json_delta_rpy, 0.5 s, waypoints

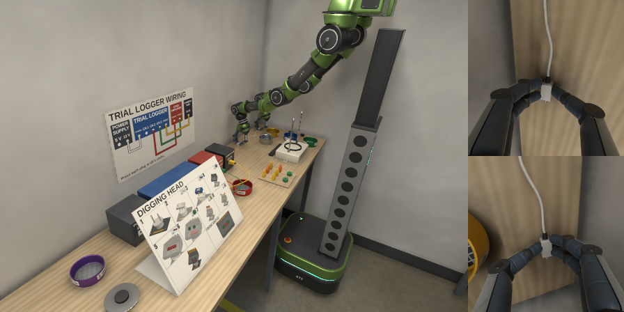R 612 -218 19, 26 0 -96, 96 4 26, 10, tips 0 -13 144, 12 14 146, -12 14 146. L 602 105 20, 25 0 -97, -97 -1 -25, 13, tips 0 16 145, 12 -14 147, -12 -14 147. Base. Camera -207 1487 766, 46 -75 -47, -84 -54 4

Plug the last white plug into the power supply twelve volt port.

{"right": {"position": {"x": 0.3, "y": 0.0, "z": -0.5}, "grip": 0.00, "thumb": {"thumb_x": 0.0, "thumb_y": 24.0, "thumb_z": -12.0}, "index": {"index_x": 0.0, "index_y": -22.0, "index_z": -10.0}, "middle": {"middle_x": 0.0, "middle_y": -21.0, "middle_z": -10.0}}, "left": {"position": {"x": -0.1, "y": 0.3, "z": -1.7}, "grip": 0.00, "thumb": {"thumb_x": 0.0, "thumb_y": -20.9, "thumb_z": -9.6}, "index": {"index_x": 0.0, "index_y": 17.8, "index_z": -7.8}, "middle": {"middle_x": 0.0, "middle_y": 18.0, "middle_z": -8.0}}, "base": {"forward": -0.1, "left": 0.0, "turn_left": 0.0}}
